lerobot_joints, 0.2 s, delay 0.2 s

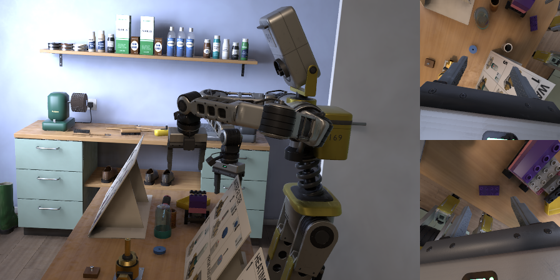R joints 91 10 -107 117 -97 74 60, 281 15 131, 0 0 -100, 74 -68 0, 77. L joints 113 56 -107 104 -68 79 -37, 438 217 291, 3 -24 -97, -99 -14 0, 84. Torso joints 469. Base. Camera 461 1596 706, -7 -97 -23, -100 6 6
{"right_j1.pos": 90.6, "right_j2.pos": 9.8, "right_j3.pos": -107.5, "right_j4.pos": 116.7, "right_j5.pos": -97.5, "right_j6.pos": 74.4, "right_j7.pos": 60.4, "right_grip.pos": 70, "left_j1.pos": 113.4, "left_j2.pos": 56.4, "left_j3.pos": -106.8, "left_j4.pos": 104.2, "left_j5.pos": -68.4, "left_j6.pos": 78.8, "left_j7.pos": -37.1, "left_grip.pos": 76, "t1.pos": 469.2, "forward.pos": 0.0, "left.pos": 0.0, "turn_left.pos": 0.0}

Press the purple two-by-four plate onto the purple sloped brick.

{"right_j1.pos": 82.1, "right_j2.pos": 7.9, "right_j3.pos": -112.1, "right_j4.pos": 112.8, "right_j5.pos": -106.7, "right_j6.pos": 72.3, "right_j7.pos": 73.7, "right_grip.pos": 70, "left_j1.pos": 112.4, "left_j2.pos": 56.6, "left_j3.pos": -107.1, "left_j4.pos": 104.6, "left_j5.pos": -69.3, "left_j6.pos": 77.7, "left_j7.pos": -37.1, "left_grip.pos": 76, "t1.pos": 479.5, "forward.pos": 0.0, "left.pos": -0.1, "turn_left.pos": 0.0}
